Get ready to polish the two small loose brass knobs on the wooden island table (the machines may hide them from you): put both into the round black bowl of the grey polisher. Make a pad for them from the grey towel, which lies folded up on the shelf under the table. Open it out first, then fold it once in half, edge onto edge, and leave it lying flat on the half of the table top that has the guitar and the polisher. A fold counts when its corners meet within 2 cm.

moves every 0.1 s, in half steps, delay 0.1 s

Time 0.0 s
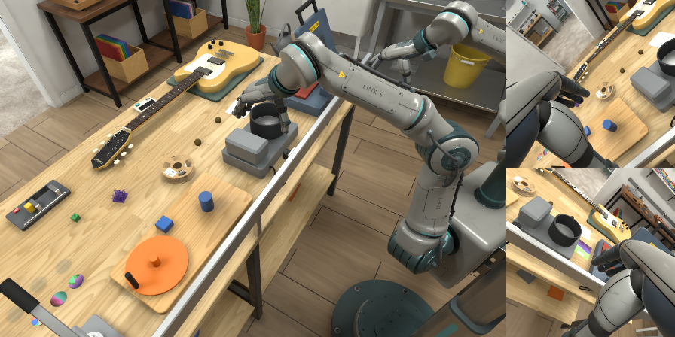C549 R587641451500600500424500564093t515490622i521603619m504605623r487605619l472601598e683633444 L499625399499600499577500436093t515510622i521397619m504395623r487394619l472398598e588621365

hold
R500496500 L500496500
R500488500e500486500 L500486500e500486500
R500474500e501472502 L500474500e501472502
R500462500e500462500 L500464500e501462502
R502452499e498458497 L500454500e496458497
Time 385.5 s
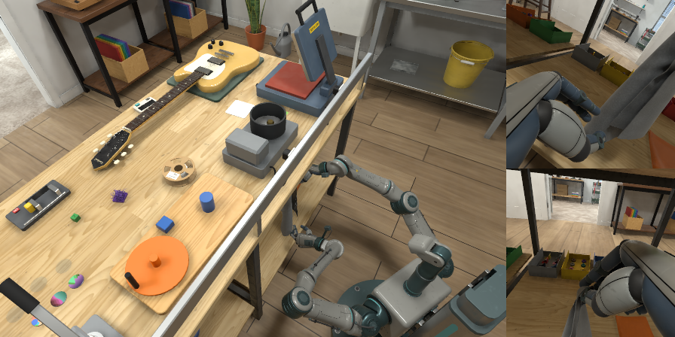C549 R534789480446580476436479574000t518545622i524557622m506549624r492529564l483531556e650798453 L538849459486543589599500516019t515470622i524436623m506435623r491469578l482468570e524806354

L484494523t501490497i499505499m500505498r500500499l501500500
L489498523503502500500t502480491i498510497m499510495r500501496l501501497
L494500521t500498499i500499500m500501499r500501499l500500501
L496500513t501492496i500503499m500505498r500501497l501500499
Lt500506503i501496501m501496502r500500501l500499502
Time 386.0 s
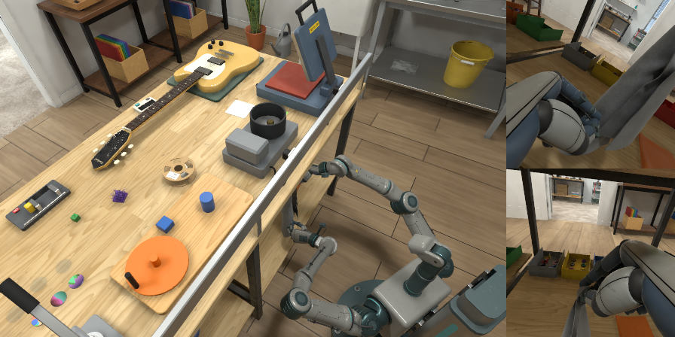C549 R534789480446580476436479574000t518545622i524557622m506549624r492529564l483531556e650798453 L535848465489540591599500512000t516455618i523443621m506444620r492469577l482468569e523809354

Lt501493497i500503499m500503499r500500498l501500499
Lt499511505i501497501m500496503r500499502l500499502
Lt500500501i500498500m500499501r499500500l500500501
Lt499510504i501497501m500496503r500500501l500500502
Lm500498501
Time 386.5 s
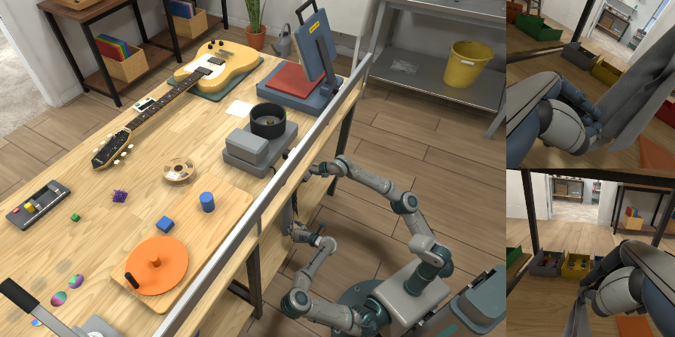C549 R534789480446580476436479574000t518545622i524557622m506549624r492529564l483531556e650798453 L535848465489540591599500512002t516459620i523441622m506442622r491469578l482468570e523809354

hold
hold
hold
hold
hold
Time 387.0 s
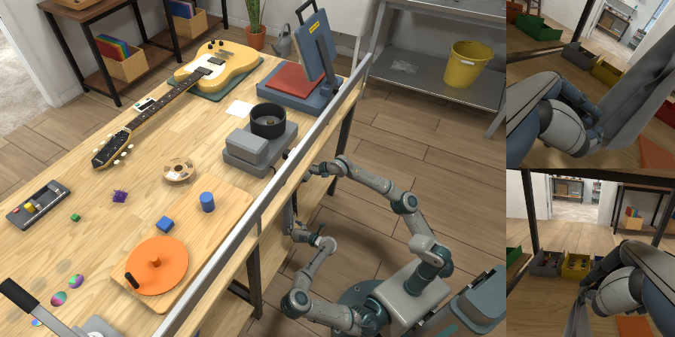C549 R534789480446580476436479574000t518545622i524557622m506549624r492529564l483531556e650798453 L535848465489540591599500512010t515465622i524440622m506440623r492469578l482468570e523809354

hold
hold
hold
hold
hold
hold
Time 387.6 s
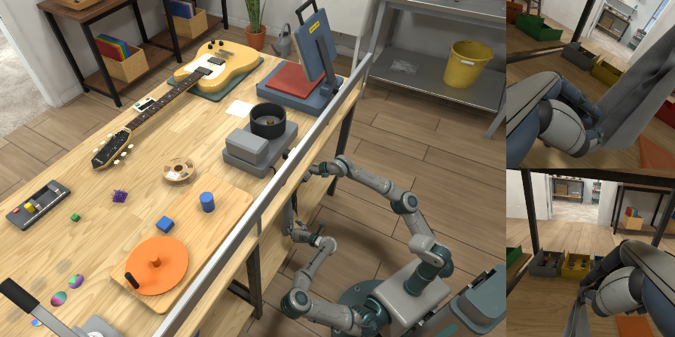C549 R534789480446580476436479574000t518545622i524557622m506549624r492529564l483531556e650798453 L535848465489540591599500512010t515465622i524440622m506440623r492469578l482468570e523809354

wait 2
L503500500t500502500i500498500m500498500
Lt500504500i500496500m500496500
L506498500
hold
L504500507
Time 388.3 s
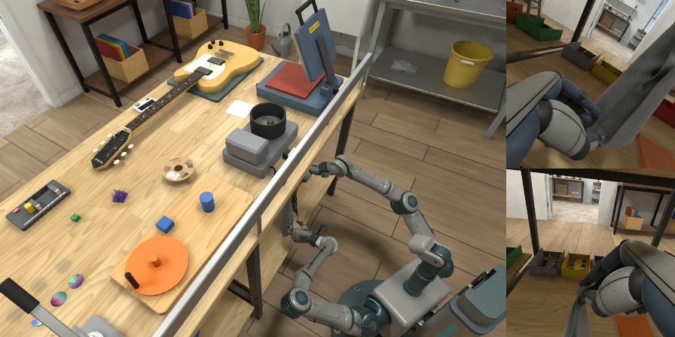C549 R534789480446580476436479574000t518545622i524557622m506549624r492529564l483531556e650798453 L535848465489540591599500512017t515468622i524436622m506437623r492469578l482468570e523808355

L503500517
L503500520
L502500518
L502500518
L503498520
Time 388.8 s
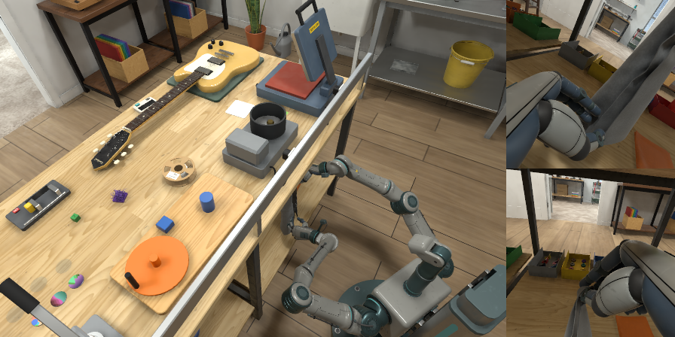C549 R534789480446580476436479574000t518545622i524557622m506549624r492529564l483531556e650798453 L536848469489540591599500512017t515468622i524436622m506436623r492469578l482468570e524807359

L503498520
L502500518
L502500510
hold
hold
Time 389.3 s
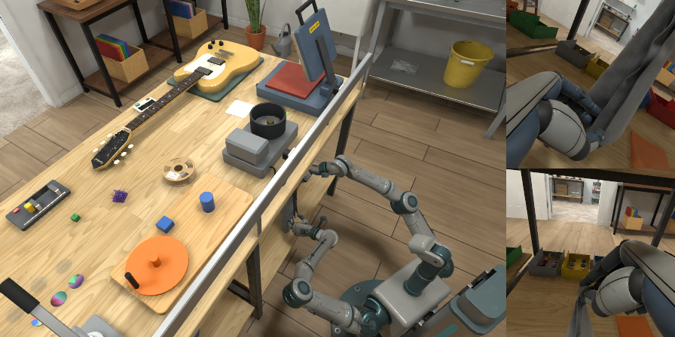C549 R534789480446580476436479574000t518545622i524557622m506549624r492529564l483531556e650798453 L537848474489540591599500512017t515468622i524436622m506436623r492469578l482468570e526807363

hold
hold
hold
hold
hold
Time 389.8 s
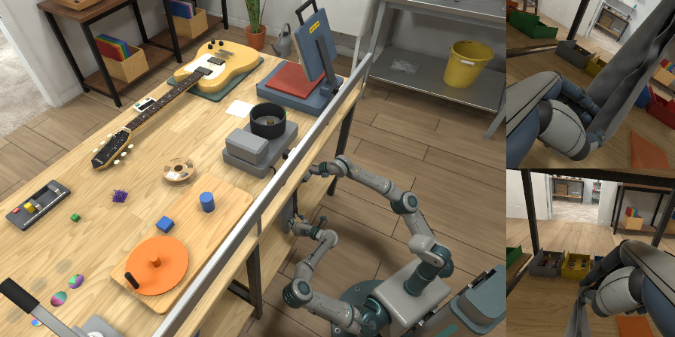C549 R534789480446580476436479574000t518545622i524557622m506549624r492529564l483531556e650798453 L537848473489540591599500512017t515468622i524436622m506436623r492469578l482468570e526807363

hold
hold
hold
hold
hold
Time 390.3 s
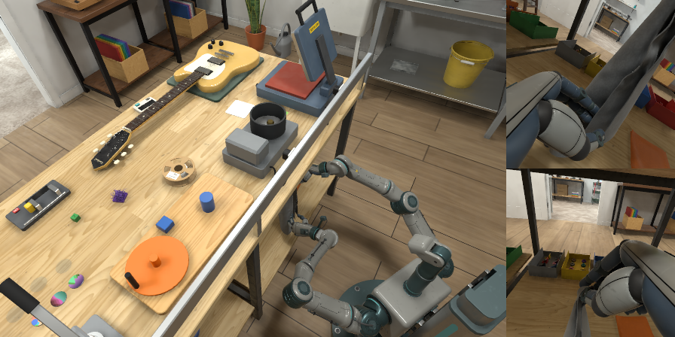C549 R534789480446580476436479574000t518545622i524557622m506549624r492529564l483531556e650798453 L537848473489540591599500512017t515468622i524436622m506436623r492469578l482468570e526807363

hold
hold
hold
hold
hold
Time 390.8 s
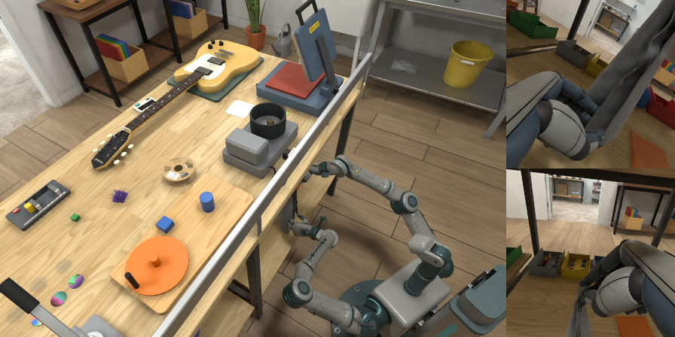C549 R534789480446580476436479574000t518545622i524557622m506549624r492529564l483531556e650798453 L537848473489540591599500512017t515468622i524436622m506436623r492469578l482468570e526807363

hold
hold
hold
hold
hold
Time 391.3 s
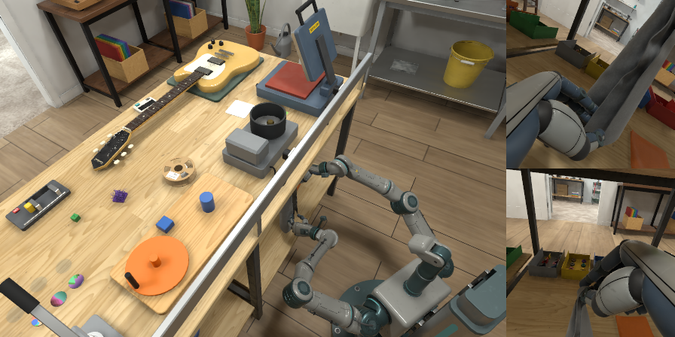C549 R534789480446580476436479574000t518545622i524557622m506549624r492529564l483531556e650798453 L537848473489540591599500512017t515468622i524436622m506436623r492469578l482468570e526807363

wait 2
L499500501t500499500i500502500m500501500
Lt501491498i499502500m500504499r500500499l501500499
L497500500t503478491i498508498m500510496r500501496l501500497
L499500501t504468483i497515495m499516492l502501496
L500500508t503477487m499512494r500501496l502501496
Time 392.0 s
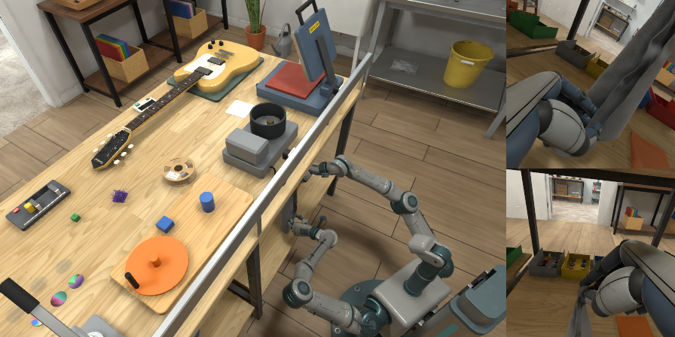C549 R534789480446580476436479574000t518545622i524557622m506549624r492529564l483531556e650798453 L536848474489540591599500512000t517454617i523441622m506443620r492469576l482468568e526807363

L502500516t502486493i499509497m499507497r500501496l502501496
L502500518t502488495i499508498m500505498r500501496l501501496
L502500518t501491497i499507499m500504499r500501496l501501496
L500500511t500496499i500505499m501503500r500501496l501500496
Lt500499500i500504499m500502500r500501496
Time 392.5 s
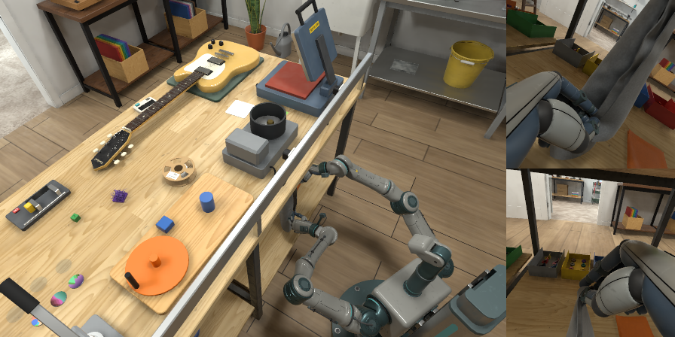C549 R534789480446580476436479574000t518545622i524557622m506549624r492529564l483531556e650798453 L537848478489540591599500512000t517452618i523440622m506445620r492471571l484470562e527807366

Lt499500501i500503499m500501500r500501496l500500498
Lt499502502i500502500m500500501r500501496l500499499
Lt499503502i500501500m500499501r500500497l500499500
Lt499504502r499499499l500499503
Lr499499502l500500504
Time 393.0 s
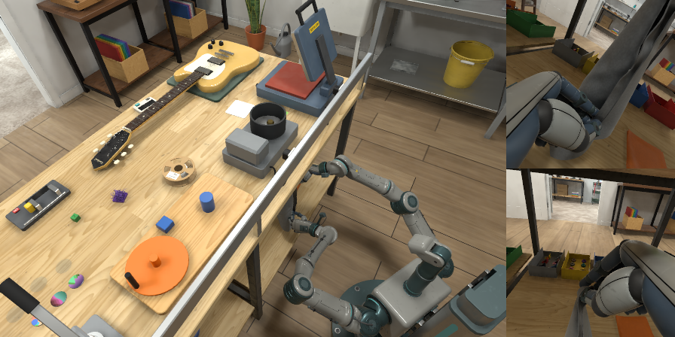C549 R534789480446580476436479574000t518545622i524557622m506549624r492529564l483531556e650798453 L537848478489540591599500512000t516456620i523441622m506444622r492472567l483469558e527807367

Lt499502501r499499503l500500505
Lr500499503l500500505
Lt499501500r500499503l500499505
Li500499500r500499502l500499504
Lt500501500r500500502l500499504
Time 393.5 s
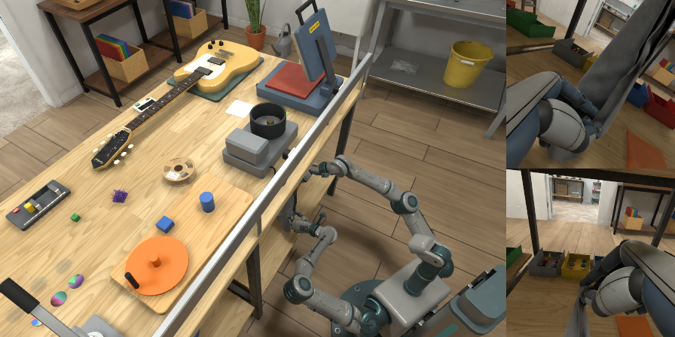C549 R534789480446580476436479574000t518545622i524557622m506549624r492529564l483531556e650798453 L537848478489540591599500512000t515458621i523442622m506444622r492470573l482469565e527807367

Lm501499501
Lt500501501r500500501
Ll500500502
Lr500499501
hold
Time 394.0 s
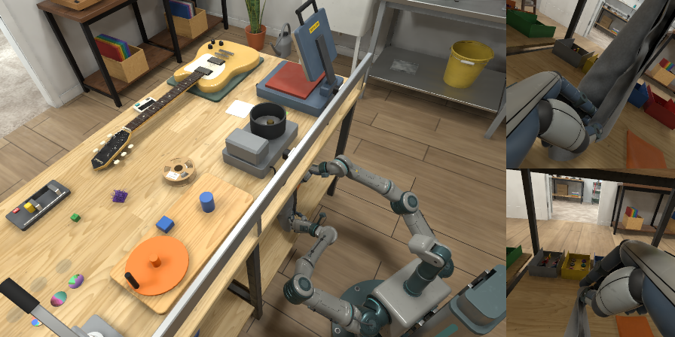C549 R534789480446580476436479574000t518545622i524557622m506549624r492529564l483531556e650798453 L537848478489540591599500512002t515460622i523441622m507443623r492470575l482469568e527807367

Lm500501500l501499501
hold
hold
Ll500500501
hold
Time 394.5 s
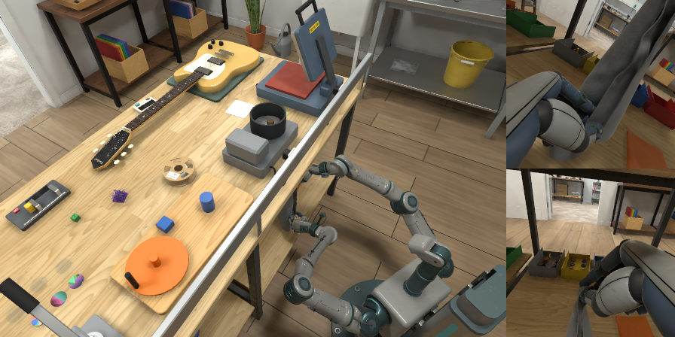C549 R534789480446580476436479574000t518545622i524557622m506549624r492529564l483531556e650798453 L537848478489540591599500512002t515460622i523441622m507444623r492469576l482468569e527807367

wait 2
Lt501494497i500503499m499503498
Lt502481491i499510497m499509495r500501497l501500498
Lt504471483i497516495m499515492r500501496l502501496
Lt505468479i497517493m499517490r500501496
Lr500501496l502500496
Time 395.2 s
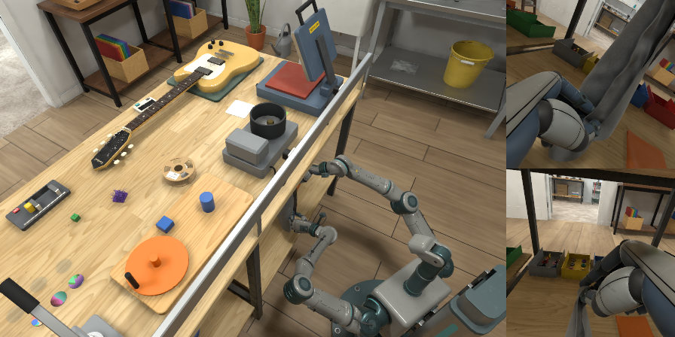C549 R534789480446580476436479574000t518545622i524557622m506549624r492529564l483531556e650798453 L537848478489540591599500512000t515453619i524444621m502449620r492470573l483469565e527807367

Li496517493m502514492r500501496l501500496
Lt505470481i493517493m501517492r500501496l501500496
Lt504470481m499517491r500501496l501500496
Lt504469480i491517493m498518490r500501496
Lt504468479i491519492m498519489r500501496l500500497
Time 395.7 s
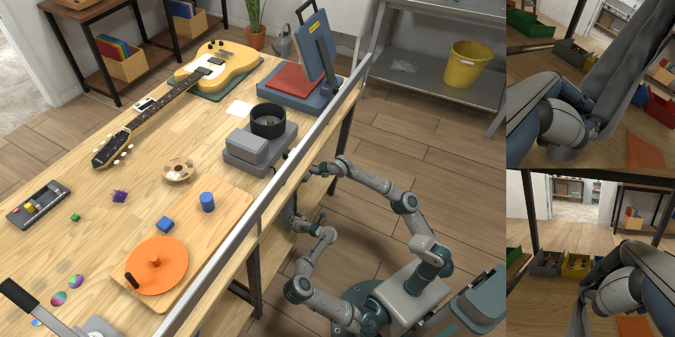C549 R534789480446580476436479574000t518545622i524557622m506549624r492529564l483531556e650798453 L537848478489540591599500512000t518451619i528444621m506449622r492471569l484469560e527807367

Lr500500496
hold
Lt503468478m497520488r500500497
Li490520491
hold
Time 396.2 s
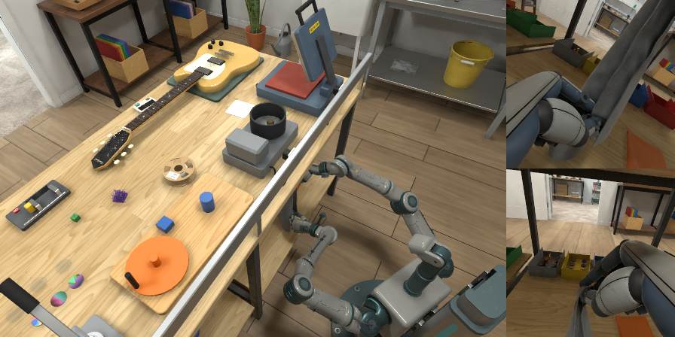C549 R534789480446580476436479574000t518545622i524557622m506549624r492529564l483531556e650798453 L537848478489540591599500512000t518450620i528444621m506449623r492472564l483469557e527807367

hold
Li492522491
hold
hold
hold
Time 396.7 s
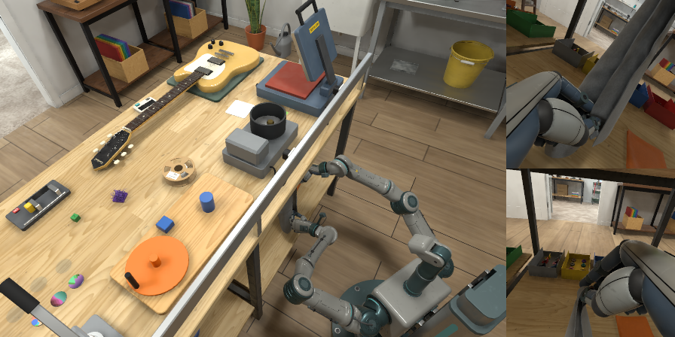C549 R534789480446580476436479574000t518545622i524557622m506549624r492529564l483531556e650798453 L537848478489540591599500512000t518450620i527443622m506449623r492472564l483469557e527807367

Lt504468478
hold
hold
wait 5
L499492480
R500502500 L497484462
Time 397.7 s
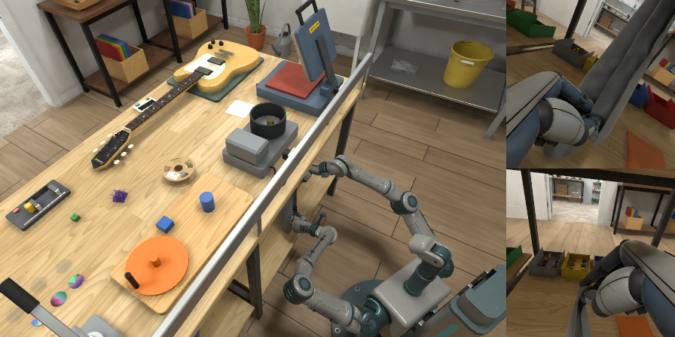C549 R534789480446580476436479574000t518545622i524557622m506549624r492529564l483531556e650798453 L537848478489540591599500512000t518449620i527443622m506449623r492472564l483469557e527807367

R500504500 L493480455
R502506504 L487482461499500501500
R503506506503500500500 L479484467492504509500
R504508504508502500500 L471484473484508517500e490508452
R506512505511502500500 L463484479481512523500
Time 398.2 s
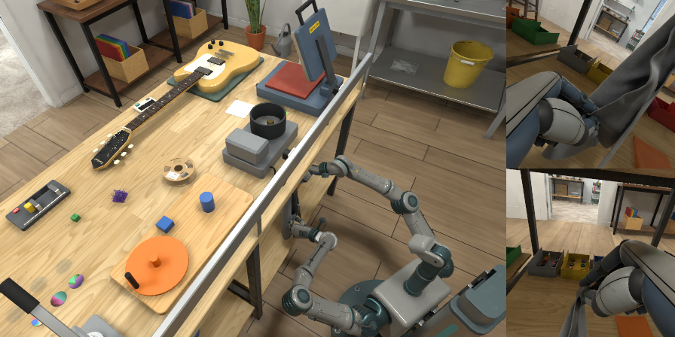C549 R534790480445580476436478574000t518545622i524557622m506549624r492529564l483531556e650799454 L534843467489542590599503511000t518449620i527443622m506449623r492472564l483469557e524806355

R507512510513502501500 L457484484481512526500
R509514511513502501500 L456486486481510526500
R509512511513502501500 L456484486480510525500
R506514511511504500500 L456482489480512525500
R506516511513504498500 L457478490481512526500
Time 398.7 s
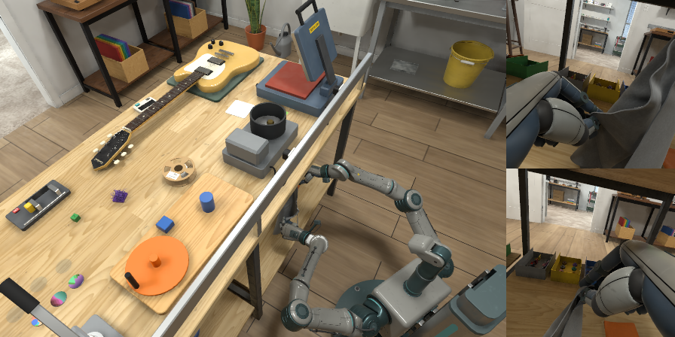C549 R536793483444582487438469572000t518545622i524557622m506549624r492529564l483531556e656800457 L522839462486556582596527498000t518449620i527443622m506449623r492472564l483469557e523809343

R506518511514504500500 L460476493481510526500
R507518513516504501500 L459472497481510526500
R506522511520504499500 L459466500480512525500
R506522508523504499500 L462464503480512525500
R505524510524504501500 L465462508480512528500
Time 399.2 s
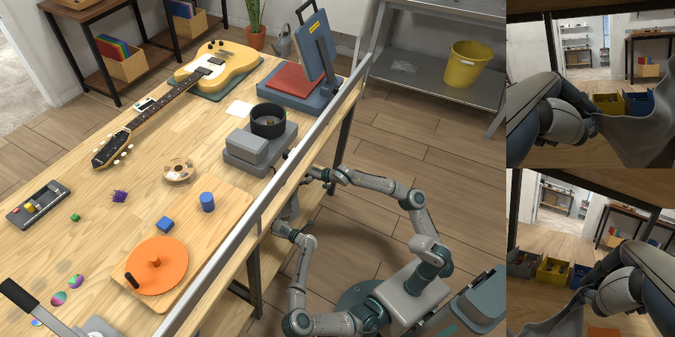C549 R538798487445583501440459569000t518545622i524557622m506549624r492529564l483531556e660800459 L510832460479566572586548481000t518449620i527443622m506449623r492472564l483469557e523809336

R503526511524506501500t504536475e514506508 L465460511480512528500
R503528511524506501500 L465458511481510526500
R503528511524506501500 L466458510481510526500
R503528511524506501500 L465456511481512526500e506488508
R505528510523504499500 L465458511480512525500
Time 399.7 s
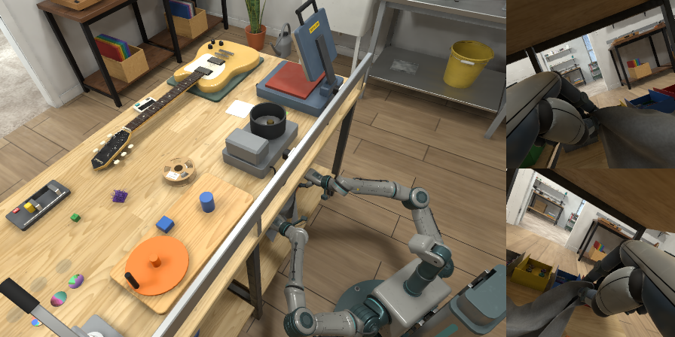C549 R539805491445580523444444561000t518545622i524557622m506549623r492529564l483531556e664801461 L500822463468572561569562462000t518449620i527443622m506449623r492472564l483469557e525805336

R503530511523506499500 L466460512480512525500
R503526511521506501500 L468458511482510525500
R502516507513502501500 L480474506489506514500
R502506504 L496492502497502506500
hold
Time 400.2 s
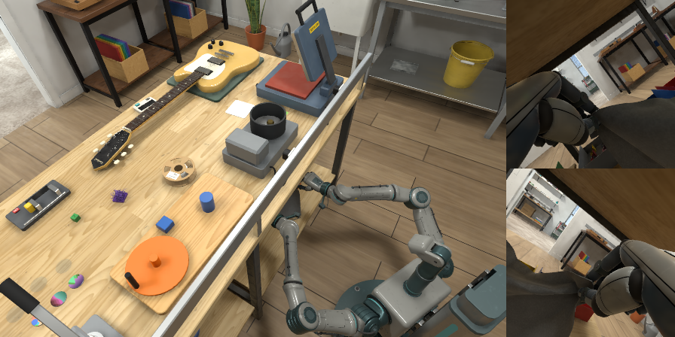C549 R540812494446574540446433552000t518546622i524557622m506548623r492529564l483531556e666802461 L492812465459574552551567446000t518449620i527443622m506449623r492472564l483469557e527801339

hold
hold
hold
hold
hold
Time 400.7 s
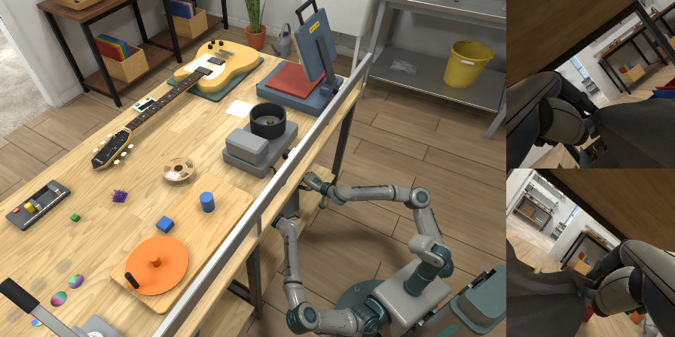C549 R540812494446574540446433551000t518546622i524557622m506548623r492529564l483531556e666802461 L492811465458574553551567446000t518449620i527443622m506449623r492472564l483469557e527801339

hold
hold
hold
hold
hold
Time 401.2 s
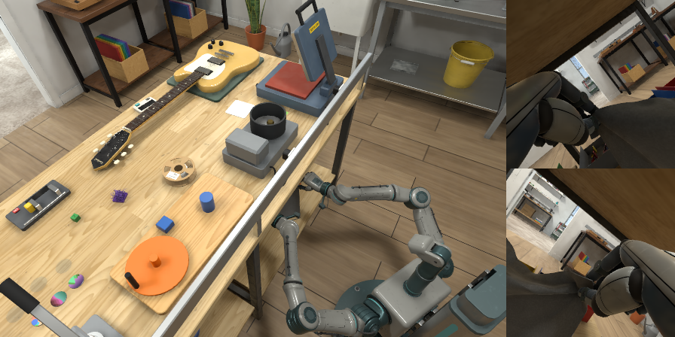C549 R540812494446574540446433551000t518546622i524557622m506548623r492529564l483531556e666802461 L492812465458574553551567446000t518449620i527443622m506449623r492472564l483469557e527801339

hold
hold
hold
hold
hold
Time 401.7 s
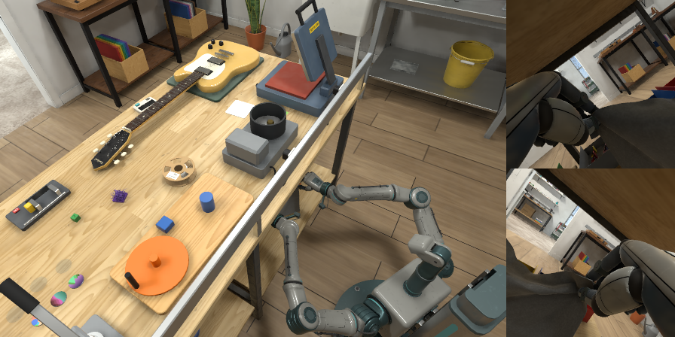C549 R540812494446574540446433551000t518546622i524557622m506548623r492529564l483531556e666802461 L492812465458574553551567446000t518449620i527443622m506449623r492472564l483469557e527801339

hold
hold
hold
hold
hold
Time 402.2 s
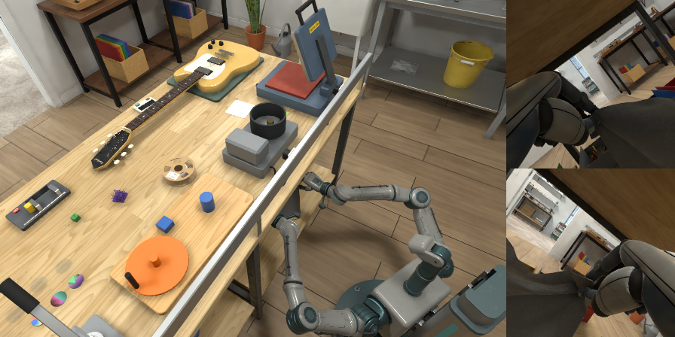C549 R540812494446574540446433551000t518546622i524557622m506548623r492529564l483531556e666802461 L492811465458574553551567446000t518449620i527443622m506449623r492472564l483469557e527801339

hold
hold
hold
hold
R478506523506500505500 L474502522500496503500
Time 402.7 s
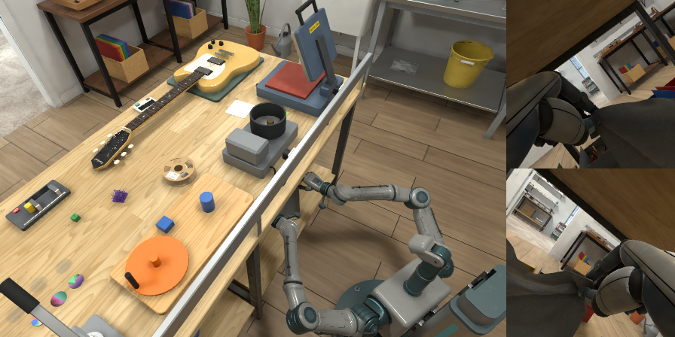C549 R540812494446574540446433551000t518546622i524557622m506548623r492529564l483531556e666802461 L492811465458574553551567446000t518449620i527443622m506449623r492472564l483469557e527801339

R456512547513498509500 L449504545502492507500
R447518557514498511500 L441508554502492507500
R447512554515498514500 L442502550504492507500
R445512555515498514500e445554503 L441502551506490508500
R448514555515496514500 L442504553506490508500
